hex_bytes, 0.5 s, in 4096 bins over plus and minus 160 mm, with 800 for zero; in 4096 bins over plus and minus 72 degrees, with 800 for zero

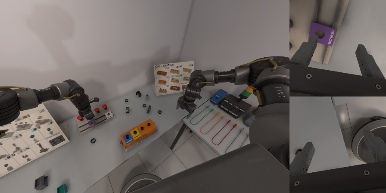R 275 589 422, 0 100 0, 53 0 -85, 89. L -370 612 381, 0 100 0, 63 0 -78, 70. Base. Camera 1461, 0 71 70, 100 0 0

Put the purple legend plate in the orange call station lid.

8008008008008008002FB73A6788D78027F67EE5D3800800800
